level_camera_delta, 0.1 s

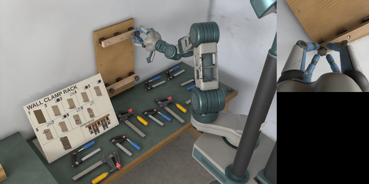R 1 703 1418, -65 0 76, -23 -96 -19, 38, tips 0 -28 157, 29 0 158, 0 29 157, -29 0 157. Base. Camera 1119, 0 61 79, 100 0 0

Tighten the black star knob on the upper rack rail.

R500500500528500468501t500500500i501500499m500500500r500500500
